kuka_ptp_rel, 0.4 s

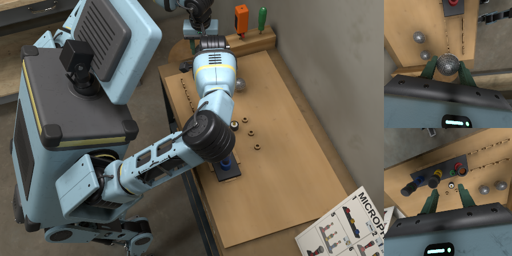R joints 151 18 -109 95 124 -82 80, 466 -49 228, -2 0 -100, 19 98 0, 48. L joints 149 30 -111 93 -63 86 -60, 515 151 221, 0 0 -100, -89 45 0, 50. Torso joints 405. Base. Camera 144 -822 1291, 17 54 -83, 92 -38 -6

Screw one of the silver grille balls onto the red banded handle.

R: PTP_REL {A1 -8.35, A2 -0.29, A3 0.55, A4 -12.28, A5 6.82, A6 -4.85, A7 -4.96}
R: GRIP(25.5)
L: PTP_REL {A1 -4.89, A2 -0.60, A3 0.87, A4 -1.35, A5 -3.83, A6 -1.62, A7 -13.79}
L: GRIP(40.1)
